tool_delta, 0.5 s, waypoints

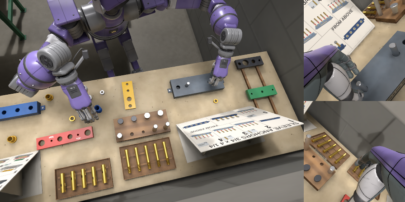R -207 671 201, 0 100 0, 41 0 -91, 96, tips 15 -12 123, 21 106 124, 4 106 125, -13 107 122. L 344 838 403, 1 100 -2, 10 1 99, 34, tips 15 -22 124, 24 -71 125, 7 -72 125, -10 -40 66. Base. Camera 920, 4 95 31, 100 -4 0

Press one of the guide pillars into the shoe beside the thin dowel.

R500500500 L544456453500500502501t500500500i500500500m500500500r500500499
